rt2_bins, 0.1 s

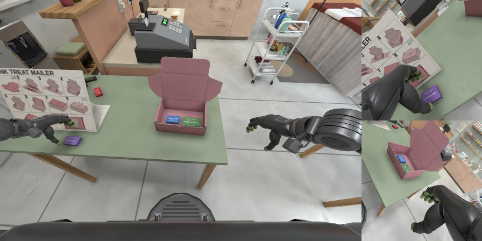R 325 -288 162, 0 0 -100, 91 42 0, 70, tips 15 4 124, 21 89 126, 4 89 125, -13 90 122, -27 91 109. L 397 518 84, 3 0 -100, -99 13 -3, 74, tips 15 -2 124, 21 -91 125, 4 -91 126, -13 -92 121, -28 -92 108. Base. Head 0 52. Camera 77 0 602, 60 0 -80, 0 -100 0

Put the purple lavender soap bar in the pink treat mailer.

0 128 128 128 128 128 128 69 128 128 128 128 128 128 128 128 128 128 128 128 128 128 128 128 129 128 128 128 128 58 128 128 128 128 128 128 128 128 128 128 128 128 128 128 128 128 128 128 128 128
